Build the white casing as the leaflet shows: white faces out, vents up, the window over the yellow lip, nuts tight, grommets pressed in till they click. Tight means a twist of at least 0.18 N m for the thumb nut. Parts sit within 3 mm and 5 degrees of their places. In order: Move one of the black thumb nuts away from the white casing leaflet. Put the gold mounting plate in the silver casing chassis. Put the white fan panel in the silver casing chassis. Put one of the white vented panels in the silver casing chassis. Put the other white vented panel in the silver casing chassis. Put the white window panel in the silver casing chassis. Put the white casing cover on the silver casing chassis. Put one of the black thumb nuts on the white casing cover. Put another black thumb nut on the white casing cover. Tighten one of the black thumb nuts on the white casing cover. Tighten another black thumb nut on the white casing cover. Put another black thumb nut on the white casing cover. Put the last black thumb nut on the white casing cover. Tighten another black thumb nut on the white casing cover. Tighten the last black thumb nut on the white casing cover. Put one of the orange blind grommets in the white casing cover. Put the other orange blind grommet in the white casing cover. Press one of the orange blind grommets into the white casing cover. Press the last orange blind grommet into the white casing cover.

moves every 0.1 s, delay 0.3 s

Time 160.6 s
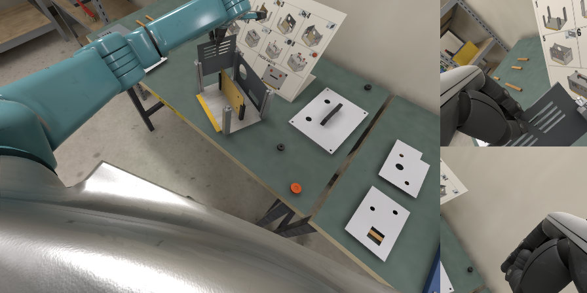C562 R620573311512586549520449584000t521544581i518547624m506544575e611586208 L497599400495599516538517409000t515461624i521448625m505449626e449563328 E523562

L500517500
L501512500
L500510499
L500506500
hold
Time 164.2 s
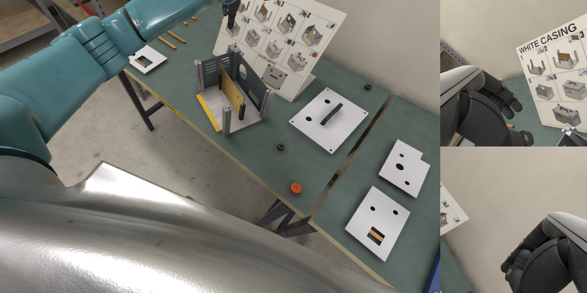C562 R599557318514584553520445581000t521544581i518547624m506544575e611583227 L508578395504596527505527404030t515476625i521431625m504431626e442558330 E523562

R464497513502501499500 L518500490505519499500e488500498
R463497513503501499500 L518500490505518499500e490501498
R463497513503500499500 L518501490505518498500
R464497513502500499500 L518501491505519498500
R464496513502501500500 L518500491506519498500
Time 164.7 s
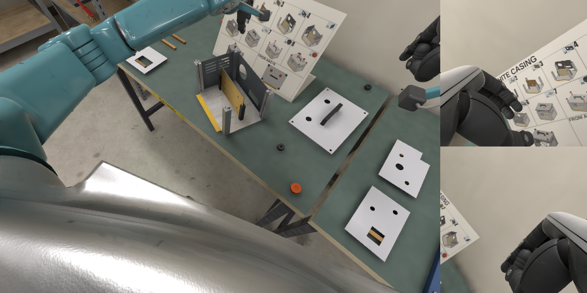C562 R580556325516581557520441578000t521544581i518547624m506544575e602585242 L518578390517593533473536411030t515476625i521431625m504431626e436560328 E523562

R464496513503501500500 L518500491506519499500
R464497512503500499500e482493521 L518501491505519499500
R464497512502500499500e488488522 L518500491505518498500
R464497513502500499500e483489521 L518500491505518498500
R463497514503500499500e476492519 L518501491505519499500
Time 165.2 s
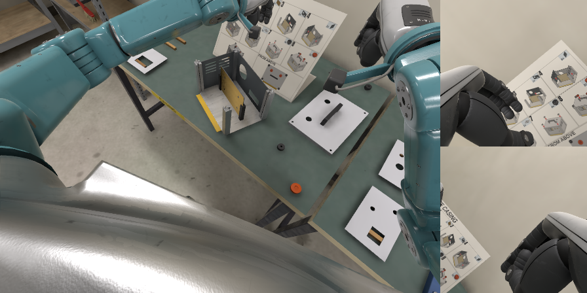C562 R561554332518578560521437575000t521544581i518547624m506544575e589585255 L528578385530589534446546430030t515476625i521431625m504431626e433561327 E523562

R464497513503501500500e474494517 L518500491505519499500
R466497512503501500500 L518500491505518499500
R468497511 L516500492505517498500
R475497509502500499500e487490512 L512500494504513499500
R483498506e498486510 L508500497502509499500
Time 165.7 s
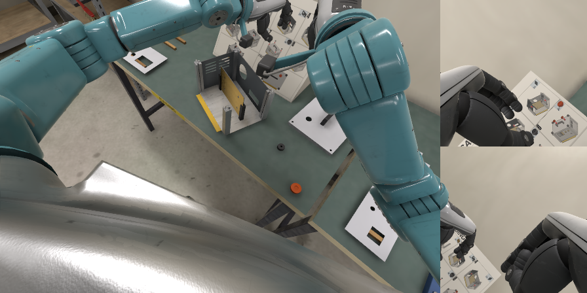C562 R542552339520575563521434572000t521544581i518547624m506544575e578580266 L539578380543585530427552456030t515476625i521431625m504431626e433558328 E523562

R492499503e502491506
Re501497502
hold
L500500500501500500500
hold
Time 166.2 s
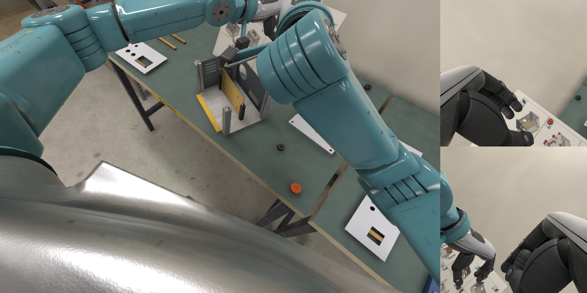C562 R532551343521573565520432570000t521544581i518547624m506544575e572575272 L544578378550583526422555472030t515476625i521431625m504431626e435552330 E523562

L500500500500500500500
L500500500
Lt501500500i500499500
Lt515493500i501490501m500495501
Lt540475492i502464497m500475504
Lt550456477i504440482m500443496
Lt536443461i504442474m500430480
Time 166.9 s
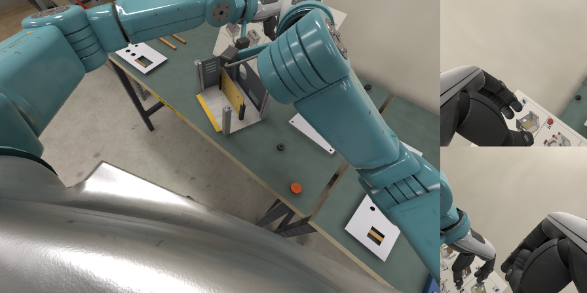C562 R532551343521573565520432570000t521544581i518547624m506544575e572575272 L544578378550583526422556472030t515476625i521431625m504431626e435553330 E523562

Lt502441455i503463476
Lt487461470
Lt489483487i500498497m500490491
Lt498500501i497511511m500502502
Lt498514509i491540526m499537518
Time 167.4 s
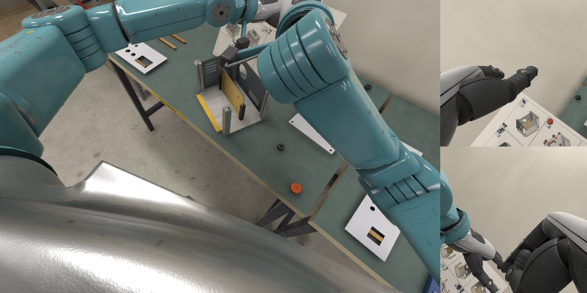C562 R532551343521573565520432570000t521544581i518547624m506544575e572575272 L544578378550583526422556472039t571415588i526362604m504358613e435553330 E523562

Lt489528513i491571526m500587506
Lt477539508i495577513m502594469
Lt467544496i499550501m503562452
Lt475532493i500522497m502521465
Lt485518494i500507498
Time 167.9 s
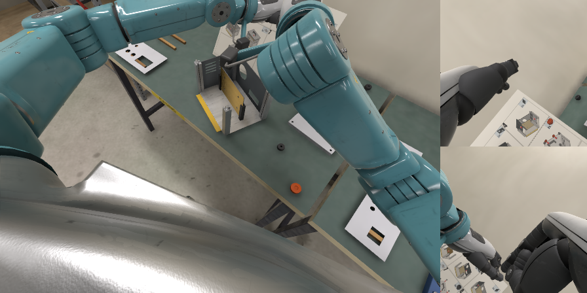C562 R532551343521573565520432570000t521544581i518547624m506544575e572575272 L544578378549583526422556472000t555411585i518397625m503395625e435553330 E523562

Lt494506498i500503499m500501494
Ri499501500 Lt497503499i501505499
Rt500501508i499509503m500500504 Li501504499m500500497
Rt498492529i499528505m499504522
Rt496468542i501546503m498527543 Li500501500
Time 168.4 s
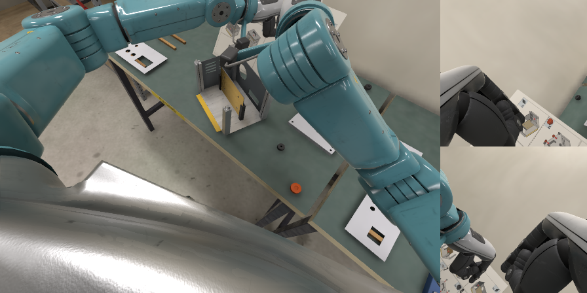C562 R532551343521573565520432570000t521544581i518547624m506544575e572575272 L544578378550583526422556472000t522454581i517449625m506457577e435553330 E523562

Rt495449533i503549497m498552544
Rt497455515i502533495m499552527
Rt499472500i503516496m500535508
Rt500488498m500518500
hold
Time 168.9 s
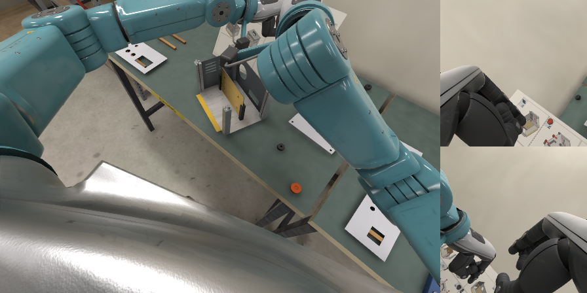C562 R532551343520573565520432570047t517517623i518589628m504567618e572575272 L544578378549583526422556472000t521456581i517452625m506457574e435553330 E523562

hold
hold
B500504499
B500509498
B500514497
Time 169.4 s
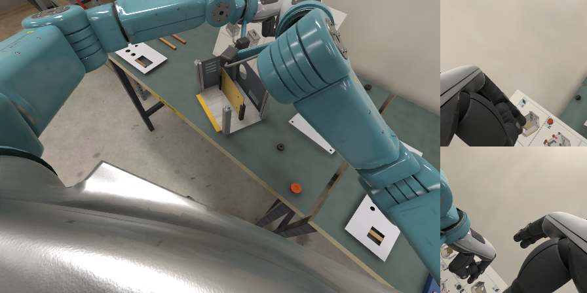C562 R532551343520573565520432570096t516488623i521605624m504606626e572575272 L544578378549583526422556472000t521456581i517452624m506457574e435553330 E523562

B499519496
R499500500 B499524496
B500528495
B500532494
B500536493
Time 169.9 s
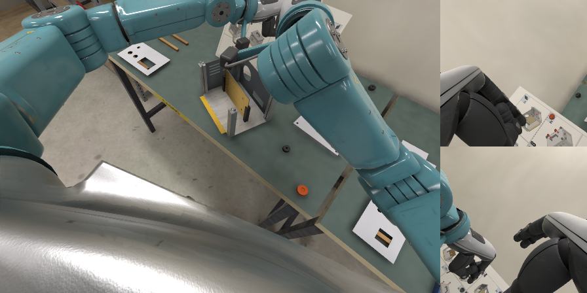C562 R532551343520573565520432570096t515488623i521605624m504606626e573575271 L544578378549583526422555472000t521456581i517452624m506457574e436553330 E523562

B500540492
B500544491
B500548491
B500552490
B500556489
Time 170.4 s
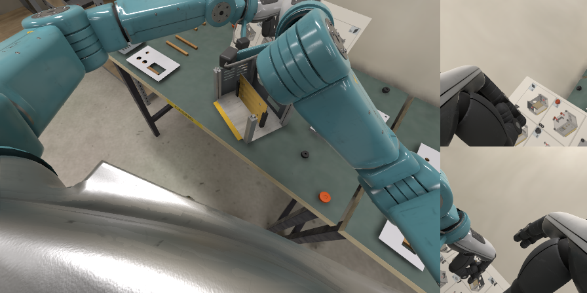C562 R532551343520573565520432570096t515488623i521605624m504606626e574576271 L544578378549583526422555472000t521456581i517452624m506457574e436553329 E523562

B500559489
B501561488
B501563488
B500566487
B500568487
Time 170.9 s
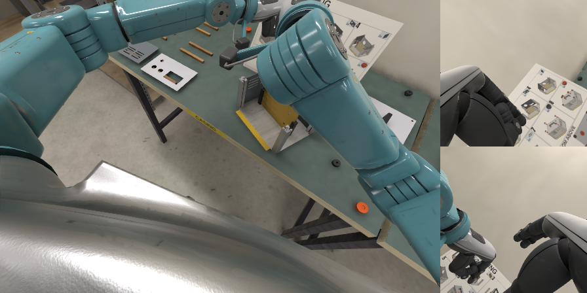C562 R532551343520573565520432570096t515488623i521605624m504606626e575575271 L544578378549583526422555472000t521456581i517453624m506457574e437553329 E523562

B500570486
B500572486
B500573486
B501574486
B501575486
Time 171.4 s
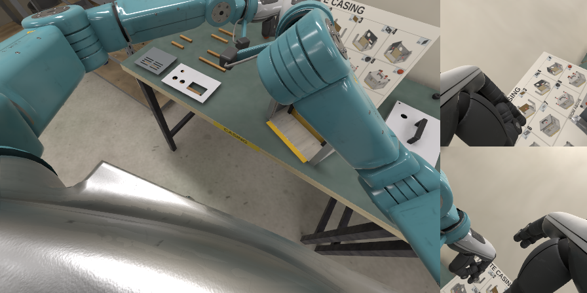C562 R532551343520573565520432570096t515488623i521605624m504606626e576575271 L544578378549583526422556472000t521456581i517453624m506457574e438553329 E523562

B500575486
B500575485
B501574485
B501574486
B500573486
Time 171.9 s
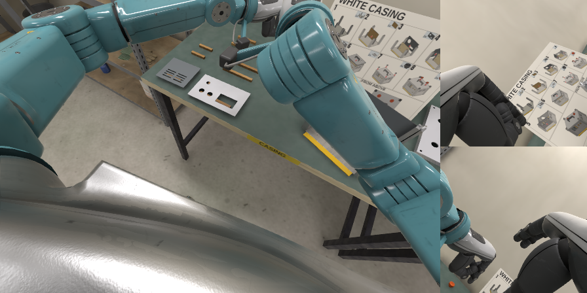C562 R532551343520573565520432570096t515488623i521605624m504606626e576575271 L544578378549583526422555472000t521456581i517453624m506457574e438553328 E523562

B500572486
B500570486
B500569487
B500567487
B501564488
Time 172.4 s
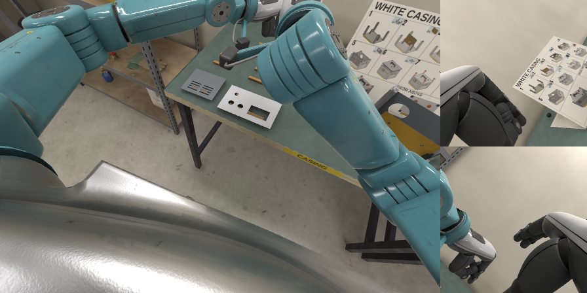C562 R532551343521573565520432570096t515488623i521605624m504606626e576576271 L544578378550583526422556472000t521456581i517453624m506457574e438553329 E523562

B501561488
B500559489
B500556489
B500553490
B500549491
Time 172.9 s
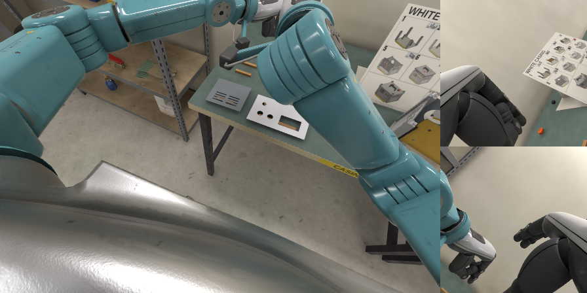C562 R532551343521573565520432570096t515488623i521605624m504606626e575575271 L544578378549583526422556472000t521456581i517453624m506457574e437553329 E523562

B500545491
B500541492
B500537493
B500533494
B500528494
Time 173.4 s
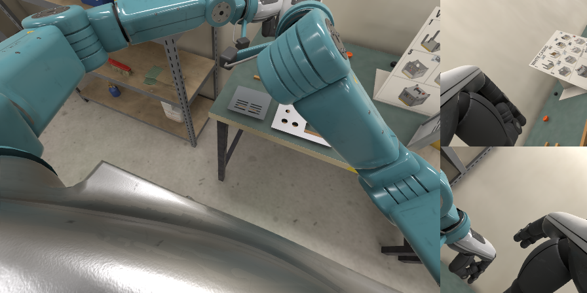C562 R532551343521573565520432570096t515488623i521605624m504606626e574575271 L544578378550583526422556472000t521456581i517453624m506457574e437553329 E523562

B500524495
B500520496
B500515497
B499510498
B499505499
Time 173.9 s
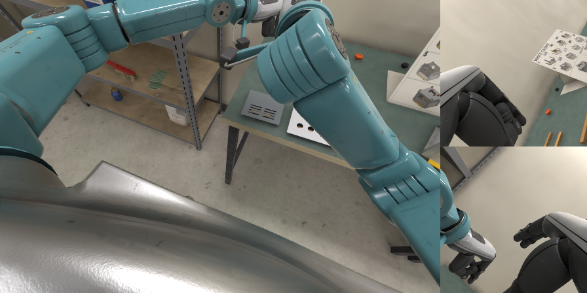C562 R532551343521573565520432570096t515488623i521605624m504606626e573575271 L544578378550583526422556472000t521456581i517453624m506457574e436553330 E523562

hold
hold
hold
hold
hold
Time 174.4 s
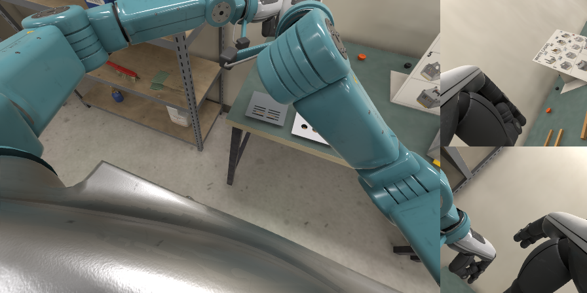C562 R532551343521573565520432570096t515488623i521605624m504606626e572575272 L544578378550583526422556472000t521456581i517453624m506457574e435553331 E523562

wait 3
R500503500e506497503 L500503500e501507499
R500510500e510499505 L500510500e501519499
R501518501e507510505 L501518500e502530499
R501523502e503521503 L500525501e502535499
R500526501e501525502 L500527501e502536499
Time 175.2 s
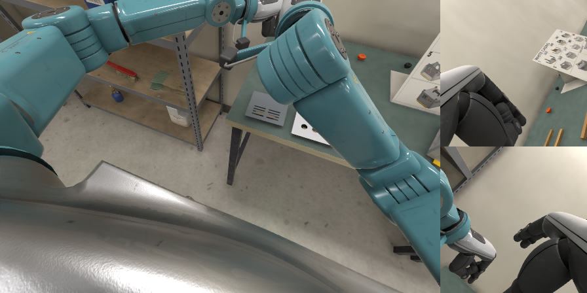C562 R532551343520573565520432570096t515488623i521605624m504606626e573575272 L544578378550583526422556472000t521456581i517453624m506457574e435553330 E523562

R499524500e500524503 L500524500e501532500
R500521500e500523504 L501521500500500500500e501529501
R500521500e500523504 L500521500e501529501
R500521500499500500500e500523504 L500521500e501530501
R500520500e500522505 L500520500e501528502
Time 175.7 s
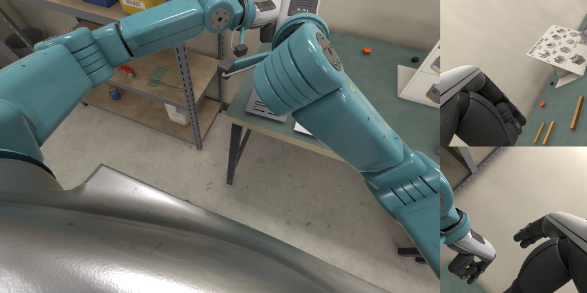C562 R531553341521573565520432570096t515488623i521605624m504606626e574575271 L543580375550583526422555472000t521456581i517453624m506457574e435561327 E523562

R500519500e500522506 L500520500e501528502
R500520500e502520506 L500520500e501529502
R500520500e504517508 L500519500e501529502
R500517499e503516509 L500516500e501529502
R500511499501500500500e500514509 L500511499e502525502
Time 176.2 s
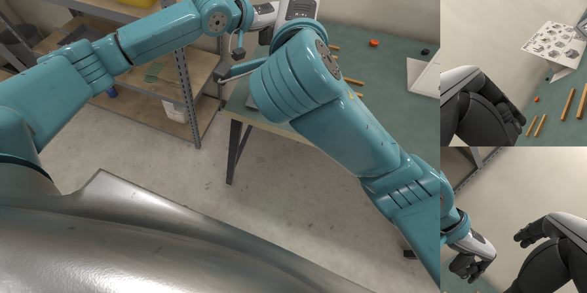C562 R530553337520574564520432571096t515488623i521605624m504606626e573575270 L541580372549583526422555472000t521456581i517453624m506457574e433565325 E523562

L500503499e502514500
R499499499 Le501504499
R499499499
hold
L500502501
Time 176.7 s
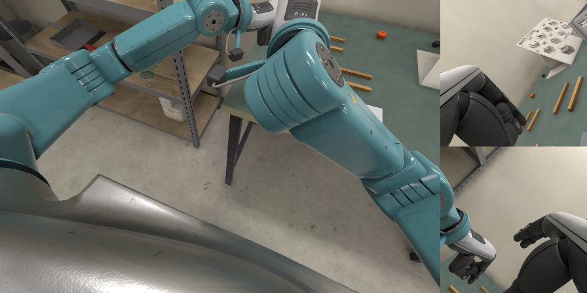C562 R528550334520573565520432570096t515488623i521605624m504606626e572573271 L540578368549583526422555472000t521456581i517453624m506457574e433568322 E523562

hold
hold
hold
R502512501t500508501i500493501m500497499 L501507501499500502500
R503525503501501499500t500514501i500487501m500491499 L502514502498500503500
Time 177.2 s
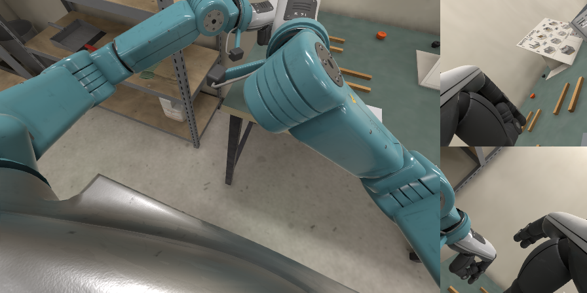C562 R528550334520573565520432570096t515488623i521605624m504606626e572573271 L540578369549583526422555472000t521456581i517453624m506457574e433568322 E523562

R504537504503501499500t500516501i500486501m500488500 L504520503497500505500
R504544505504501500500t499513500i500488500m500487500e512521480 L505523504496500506500
R505548505503502500500t499513500i500488500m500487500e512520479 L505525504495500506500
R506549506503502499500t500514500i500489500m500488500e510518480 L505526504495500506500
R505550505503501499500t500513500i501489500m500488500e508517480 L505526504496499507500
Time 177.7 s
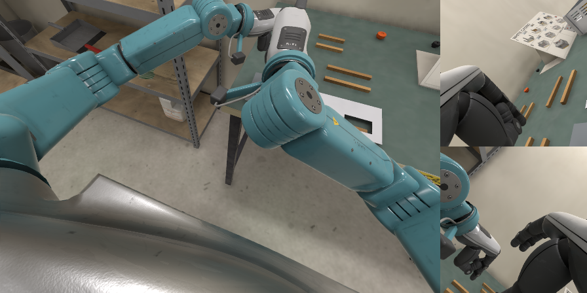C562 R529562335522571567520430568076t516502624i521591626m504596625e574578267 L541584369545586523419550470000t521456581i517453624m506457574e435569322 E523562

R505549505503501499500t500511500i501488500m500488500e505515481 L506526504496499507500
R505546505503501500500t500503500i500495500m500488500e502513484 L505525504496500506500
R505541504503501500500t500502500i500495500m500495500e501511487 L504521503496500505500
R503531503502501499500t500502500m500496500e499508491 L503517502497500505500
R502521502t501508499i500493499e498504495 L502511502498500503500
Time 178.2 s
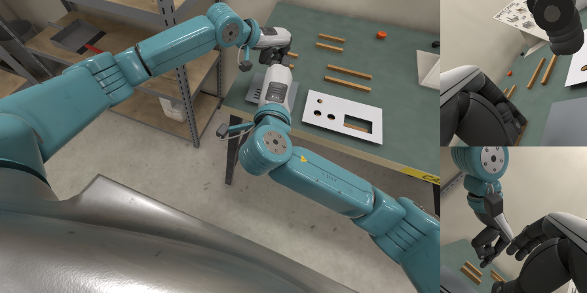C562 R532587338525567570521426563039t515521624i521573626m504576625e579588256 L543598371534593516414538466000t521456581i517453624m506457574e442569323 E523562

R501511501501500500500t500501500i500499500 L501505501
Rt500506499i500496499m500498500
Rt500498500i500502500m500499500 L500501500
Ri500502500
Rm500501500
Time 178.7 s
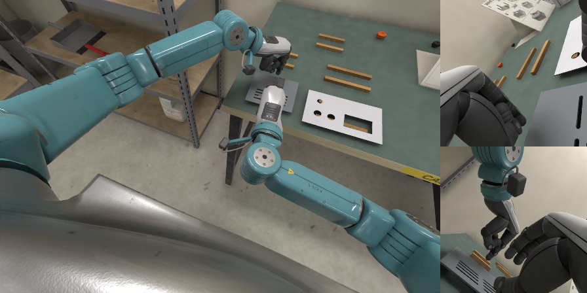C562 R534599339526564572522423561030t515525624i521568625m504571625e579591252 L544604372529595512412531465000t521456581i517453624m506457574e447569323 E523562

hold
L500500501
hold
hold
hold
L501509502
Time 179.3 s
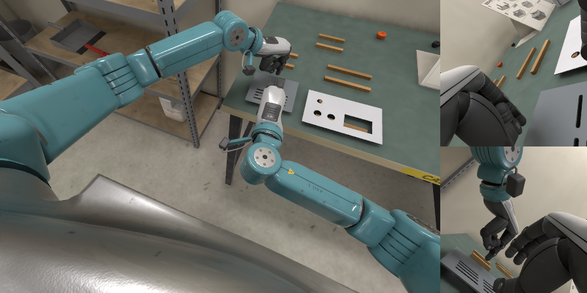C562 R534599339526564572522424561032t515523624i521570625m504571625e579591252 L544605372529595512412531465000t521456581i517453624m506457574e447569323 E523562

L502518504
L502520503
L501515501
hold
L500504500
hold
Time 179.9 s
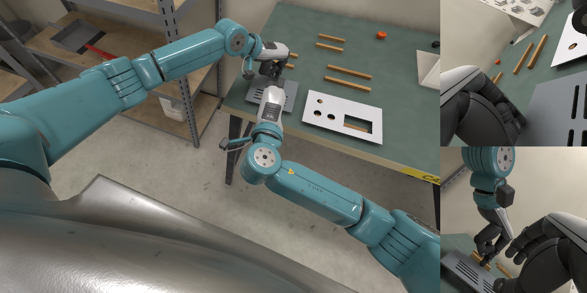C562 R534599339526564572522424561032t515523624i521570625m504571625e579591252 L545610373529595512412531465000t521456581i517453624m506457574e449571322 E523562

hold
R503506510500501500500
R506511518t500502500i500498500m500498500
R507511520t500504500m500499500
R505508516t501518496i499489498m500494499
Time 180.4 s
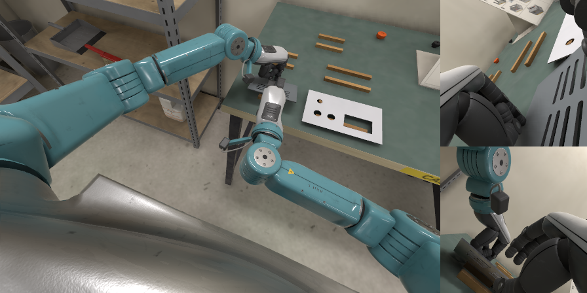C562 R534599339526564572522423561032t515523624i521570625m504571625e579591252 L545612374529595512412532465000t521456581i517453624m506457574e449571321 E523562

R503504510t500502500i500498500m500497500 Li500499500
Rt501511497i500492498m500495499
Rt499493502i500503501m500500501
Ri500503501 Li499497501
Rt499495502i500502502m500499501
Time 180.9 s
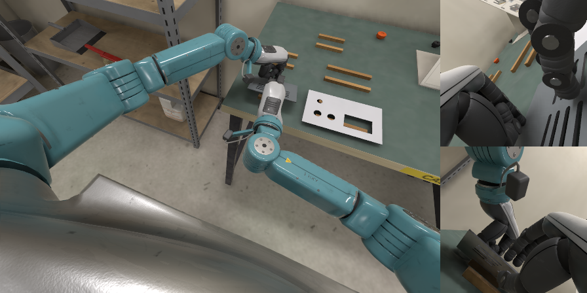C562 R536604348527564572522423560015t516534622i521563624m504566625e577591254 L545612373529595512412532465000t521456581i517453624m506457574e449571321 E523562

Rt500503501i500497501m500495500 Li499496501
Ri500495500m500494500 Li499498501
Rt500505500i500493500m500494500
Rt500505500i500494500m500495500
Rt500505500i500494500m500494500
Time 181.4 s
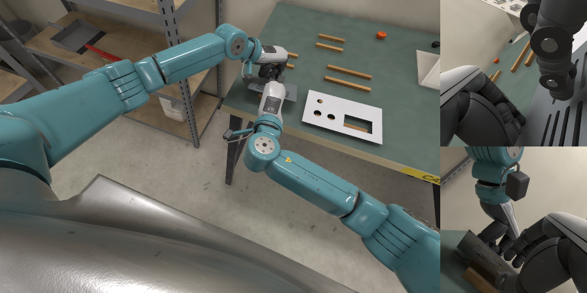C562 R536603348527564572522423560019t515530624i521564626m504564626e577590254 L545612373529595512412532465000t521456581i517452625m506457574e449571321 E523562

R500501500t500505500i500493500m500494500
Rt500505500i500494500m500494500
Rt500505500i500497499
Rt500504499i500495498m500498499
Rt501510496i499492497m500497498 Li500501500
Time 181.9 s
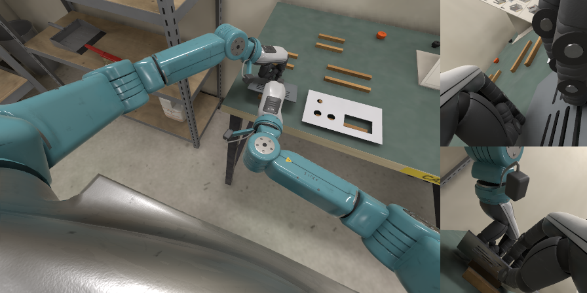C562 R536603348527564572522423560003t515537625i521555626m504555626e577590254 L545612373529595512412532465000t521456581i517450625m506457574e449572321 E523562

Rt501515494i499489496m500495497
Rt501515494i499489496
Rm501495497 L499499499i500501500
R500499500 L493489497i500501500
R500497500 L485477494i500502499
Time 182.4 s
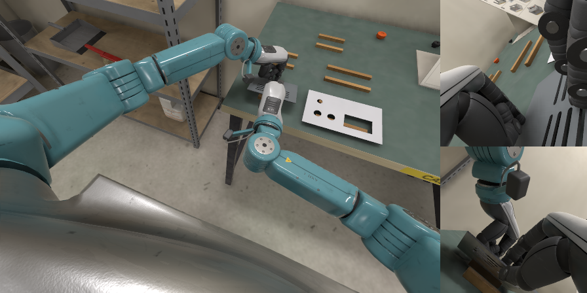C562 R536604348527564572522423560000t515539624i521553626m504553626e577591254 L545612373529595512412532465000t521456581i517451625m506457574e449571321 E523562

R500494500m500496498 L478464491500500500500
R501492501499500501500 L472459489
R502487504497500501500e503493507 L466460487
R502483507495500501500e503490511 L461463484i500498501
R503479509494501502500e502489512 L458466483
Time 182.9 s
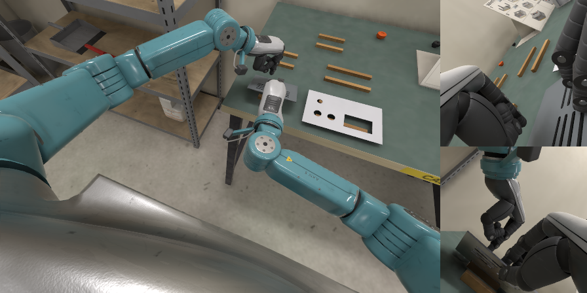C562 R536602348527564572522424561000t515539624i521552626m504552625e577590254 L538601370529595512412531465000t521456580i518455624m506457574e441570322 E523562

R504474510493501503500 L458468483
R504464510490500503500 L458469483i500498501
R503455511488500504500 L458472484
R503450511488500505500e498471525 L457482487e459481485
R503452510489500504500e497469524 L455496492
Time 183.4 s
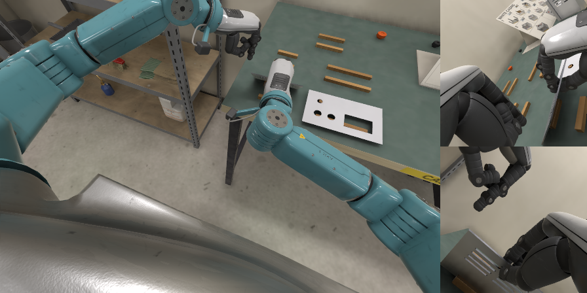C562 R538591352524573564526431568000t515540624i521552626m504552625e578585259 L517582362529595512412532464000t521456580i518453624m506457574e420563321 E523562

R503466506492500503500e497477516 L457516499
R501482503 L460531505
R501494502499500501500 L464540510
R501498501 L466543511
L468542511
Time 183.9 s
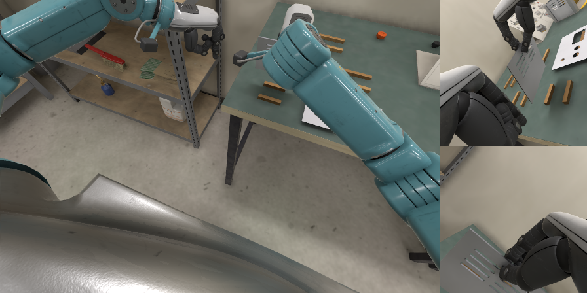C562 R539571356519585550530447579000t515541624i521552626m504553625e577572270 L494581358529595512412531465000t521456580i518453624m506457574e398555312 E523562

L471538510
L477530508i499499500
L484521505
L492511503
Li500498501
